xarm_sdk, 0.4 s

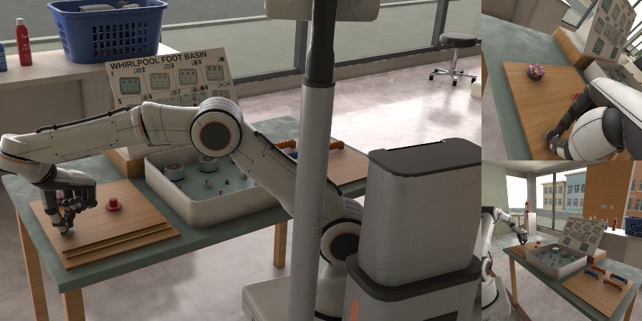R 453 547 32, 3 -2 -100, 77 -64 4, 0, tips 21 51 177, 23 77 179, 9 62 106, -14 57 94, -30 56 85. Base. Camera -795 582 754, 84 -34 -42, -36 -93 2
arm.set_servo_cartesian([452.6, 547.2, 32.2, 178.0, 0.0, 50.2])
arm.set_gripper_position(0)
arm.move_thumb(21.1, 51.3, 176.8)
arm.move_index(23.0, 77.1, 178.5)
arm.move_middle(9.0, 61.8, 105.5)
arm.move_ring(-13.9, 57.0, 93.9)
arm.move_little(-30.5, 55.5, 84.6)
base.move(0.0, 0.0, 0.0)

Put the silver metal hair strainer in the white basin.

arm.set_servo_cartesian([452.1, 547.6, 57.2, 178.0, 0.0, 50.2])
arm.move_thumb(22.6, 63.6, 172.8)
arm.move_index(24.9, 66.2, 174.2)
arm.move_middle(9.0, 61.4, 97.0)
arm.move_ring(-13.9, 57.0, 86.7)
arm.move_little(-29.0, 56.9, 78.0)
